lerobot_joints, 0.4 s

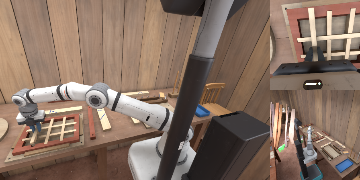R joints -65 67 38 -6 72 65, 406 678 60, 11 1 -99, 2 -100 0, 15. Torso joints 500. Base. Camera -291 395 626, 83 -35 -43, -35 -93 9
{"j1.pos": -64.6, "j2.pos": 66.8, "j3.pos": 38.4, "j4.pos": -5.6, "j5.pos": 71.9, "j6.pos": 65.2, "grip.pos": 14, "t1.pos": 499.6, "forward.pos": 0.0, "left.pos": 0.0, "turn_left.pos": 0.0}

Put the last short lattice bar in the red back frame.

{"j1.pos": -64.7, "j2.pos": 67.2, "j3.pos": 39.2, "j4.pos": -5.6, "j5.pos": 70.8, "j6.pos": 65.4, "grip.pos": 8, "t1.pos": 499.6, "forward.pos": 0.0, "left.pos": 0.0, "turn_left.pos": 0.0}
